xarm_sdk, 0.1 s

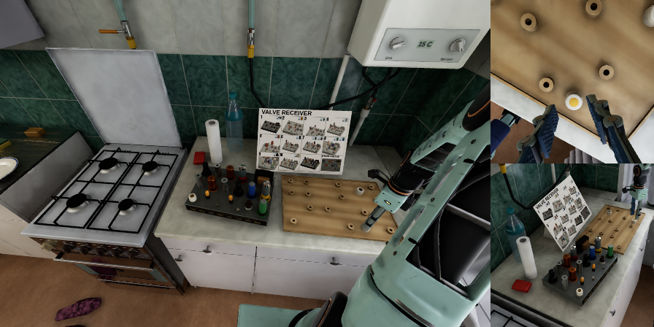R 418 -273 73, 0 1 -100, 73 -68 -1, 46. Base. Camera 2 142 713, 72 7 -69, 10 -100 0
arm.set_servo_cartesian([418.3, -272.7, 73.5, -179.4, -0.5, 46.9])
arm.set_gripper_position(281)
base.move(0.0, 0.0, 0.0)

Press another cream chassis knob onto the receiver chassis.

arm.set_servo_cartesian([419.5, -274.6, 67.5, -179.9, -0.3, 46.9])
base.move(0.1, 0.0, 0.0)
